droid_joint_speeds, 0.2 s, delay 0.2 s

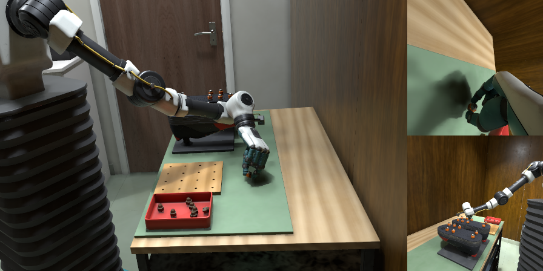R joints 32 25 32 -20 -87 75, 339 -584 836, -49 7 -87, -14 -99 0, 6, tips 15 31 125, 15 62 126, 6 44 74, -10 40 66, -21 39 60. Torso joints 460. Base. Camera -582 -1233 1439, 69 62 -38, 64 -77 -9

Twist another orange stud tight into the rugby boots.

[-0.61, 0.20, 1.12, 0.45, -0.18, 0.25, 1.00, 0.000, 0.005, -0.002, 0.001, -0.006, -0.005, 0.000, 0.001, -0.008, 0.000, 0.000, -0.006, 0.000, 0.000, 0.000, 0.000, 0.000, 0.000, 0.00]
